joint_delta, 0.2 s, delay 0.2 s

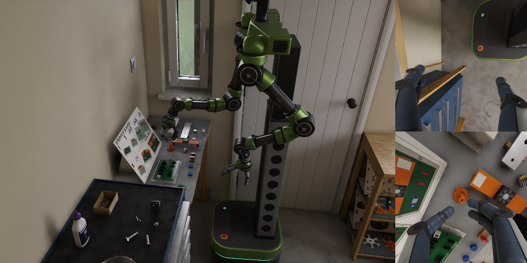R joints -18 5 94 10 -63 165, 522 -63 889, -5 -2 -100, -85 -53 6, 24, tips 0 -21 146, 12 20 147, -12 20 147. L joints -8 -54 120 4 -83 0, 114 201 813, 38 -11 -92, -92 8 -39, 126, tips 0 75 145, 12 -74 147, -12 -74 147. Torso joints 728. Base. Camera 201 1791 2083, 7 -85 -52, -100 -8 0

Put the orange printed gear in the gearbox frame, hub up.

R504497488501514495497t500503499i500498499m500498499 L499500500500500501500 B500500500
